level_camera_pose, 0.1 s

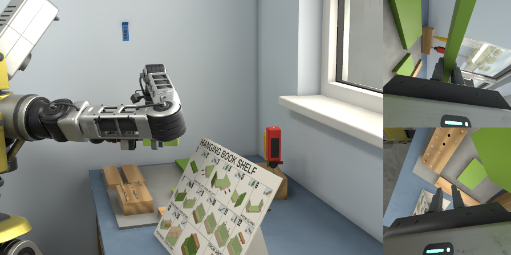R -113 400 1568, 0 100 0, 45 0 89, 22. L -134 426 1816, 100 4 -5, 4 -100 4, 18. Base. Camera 613, -1 22 98, 100 3 0
R472600642500600500545500589022 L467607704600504495504400504018 B500500500

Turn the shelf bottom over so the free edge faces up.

R472600642500600500545500590022 L466606704600503500503404471000
